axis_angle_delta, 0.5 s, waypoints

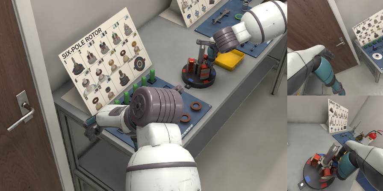R 647 -447 90, 11 2 -99, 33 -94 1, 13, tips 20 35 152, 23 82 154, 9 55 79. L 585 356 437, 0 0 -100, -100 0 0, 119, tips 21 14 152, 30 -130 154, 6 -130 154. Camera 219 851 1242, 36 -60 -72, -86 -51 0

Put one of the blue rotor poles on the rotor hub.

right position: 0.1 0.0 1.5; gripper: 1.9; thumb: 0.2 -0.4 0.0; index: -0.1 0.3 0.0; middle: 0.0 0.0 0.0
left position: 0.0 0.0 0.0
